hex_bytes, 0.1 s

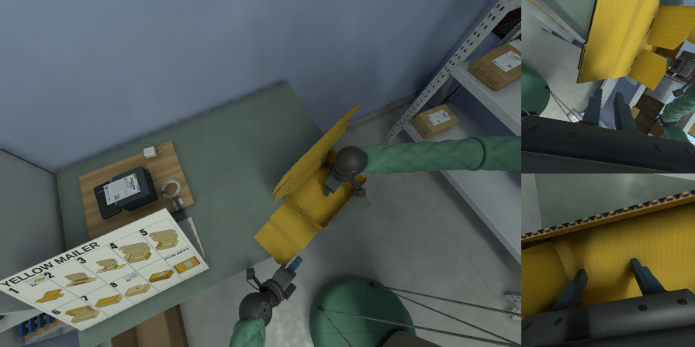R 241 840 306, 0 100 0, -70 0 -71, 70. L 91 824 37, 60 54 59, 30 -84 46, 20. Base. Camera 1655, -3 92 39, 100 3 0

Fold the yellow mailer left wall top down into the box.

8008008008008008005E17FA79080084380484ED13800800800
